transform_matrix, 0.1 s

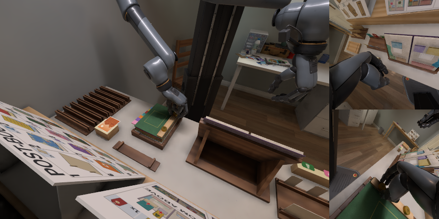R 177 -205 78, 1 0 -100, 40 92 0, 21, tips 11 27 122, 25 63 124, 6 65 125, -14 43 57. L 306 85 271, -43 -8 -90, -83 -34 44, 10, tips 17 -33 124, 25 -60 124, 6 -61 125, -14 -61 121. Base. Camera 677 -337 513, -76 12 -64, 9 99 8
right matrix: -0.917 0.400 0.008 0.177 0.400 0.917 -0.001 -0.205 -0.008 0.002 -1.000 0.078; gripper: 0.021; thumb: 0.011 0.027 0.122; index: 0.025 0.063 0.124; middle: 0.006 0.065 0.125; ring: -0.014 0.043 0.057
left matrix: 0.345 -0.832 -0.434 0.306 -0.935 -0.344 -0.085 0.085 -0.079 0.435 -0.897 0.271; gripper: 0.010; thumb: 0.017 -0.033 0.124; index: 0.025 -0.060 0.124; middle: 0.006 -0.061 0.125; ring: -0.014 -0.061 0.121
base: 0.000 0.000 0.000

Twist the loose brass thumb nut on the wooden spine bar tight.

right matrix: -0.967 0.255 -0.002 0.176 0.255 0.967 0.001 -0.205 0.002 0.001 -1.000 0.078; gripper: 0.030; thumb: 0.015 0.023 0.124; index: 0.026 0.070 0.125; middle: 0.006 0.070 0.125; ring: -0.014 0.040 0.063
left matrix: 0.346 -0.831 -0.435 0.307 -0.935 -0.345 -0.085 0.085 -0.080 0.436 -0.896 0.271; gripper: 0.011; thumb: 0.016 -0.033 0.124; index: 0.024 -0.060 0.124; middle: 0.006 -0.060 0.124; ring: -0.013 -0.061 0.121
